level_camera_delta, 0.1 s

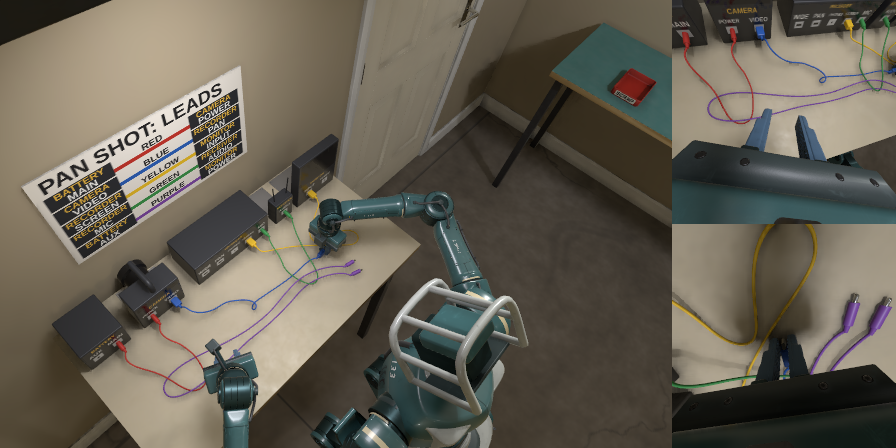R 99 1297 755, 0 100 0, 78 0 -63, 12. L -144 1155 355, -22 79 58, 93 -1 38, 34. Base. Camera 1316, 9 83 55, 99 -10 0

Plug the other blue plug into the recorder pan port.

R495470495502492503488 L521506530505498487500 B500500500
